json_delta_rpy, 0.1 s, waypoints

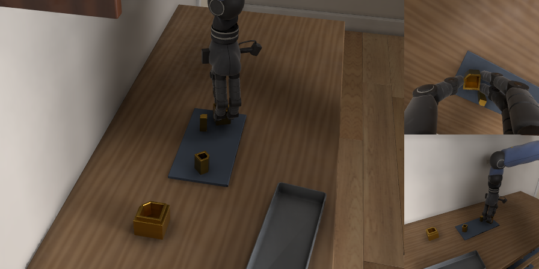R 668 -352 52, 0 0 -100, -27 96 0, 32, tips 0 -27 177, 15 27 178, -15 27 178. Camera 635 784 833, 6 -79 -61, -100 -8 1

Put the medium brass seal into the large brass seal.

{"arm": {"position": {"x": 0.2, "y": -0.2, "z": 0.7}, "rotation": {"roll": 0.5, "pitch": 0.0, "yaw": -0.5}, "grip": 0.10, "thumb": {"thumb_x": 0.0, "thumb_y": 17.1, "thumb_z": -6.6}, "index": {"index_x": 0.0, "index_y": -14.6, "index_z": -4.5}, "middle": {"middle_x": 0.0, "middle_y": -14.6, "middle_z": -4.5}}}
